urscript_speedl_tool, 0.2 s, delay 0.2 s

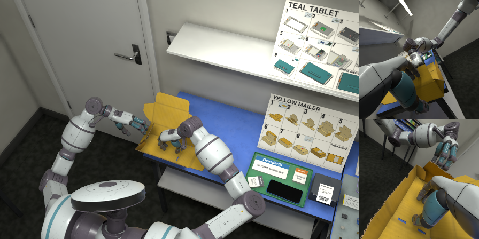R -149 1664 1097, -1 100 0, -92 -1 39, 46, tips 21 24 153, 30 91 154, 6 91 155. L -322 1589 1157, 43 90 -10, -87 44 20, 84, tips 21 -6 153, 29 -109 155, 5 -110 154. Base. Camera 2487, -5 79 61, 100 6 0

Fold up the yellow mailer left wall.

speedl(in_tool([0.000, 0.000, 0.000, 0.00, 0.00, 0.00]), a=5) # right
rq_move(143) # right
set_thumb([0.000, 0.000, 0.000]) # right
set_index([0.000, 0.000, 0.000]) # right
set_middle([0.000, 0.000, 0.000]) # right
speedl(in_tool([-0.001, -0.032, 0.006, -0.06, 0.00, 0.02]), a=5) # left
rq_move(137) # left
set_thumb([0.000, -0.026, 0.000]) # left
set_index([0.000, 0.017, 0.001]) # left
set_middle([0.000, 0.016, 0.001]) # left
set_base([0.000, 0.000, 0.00])
